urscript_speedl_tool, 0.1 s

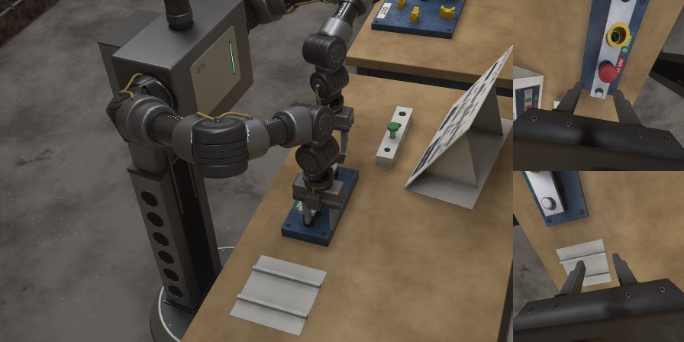R 42 1123 1076, 0 100 0, 92 0 -39, 50. L 91 1131 1356, 0 100 0, -92 0 39, 58. Base. Camera 1304, -6 66 75, 100 10 0

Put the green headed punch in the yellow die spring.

speedl(in_tool([0.000, 0.000, 0.000, 0.00, 0.00, 0.00]), a=5) # right
rq_move(139) # right
speedl(in_tool([-0.208, -0.100, 0.011, 0.00, 0.00, 0.00]), a=5) # left
rq_move(120) # left
set_base([0.000, 0.000, 0.00])
